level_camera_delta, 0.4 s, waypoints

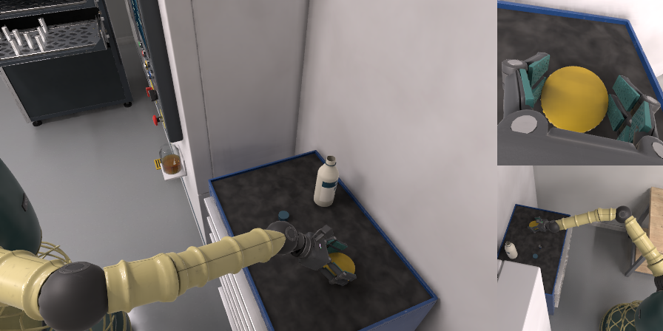R 253 885 536, 80 60 4, 4 0 -100, 87. Camera 1888, -1 68 73, 100 2 0

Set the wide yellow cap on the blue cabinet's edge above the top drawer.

R493458505500500500489
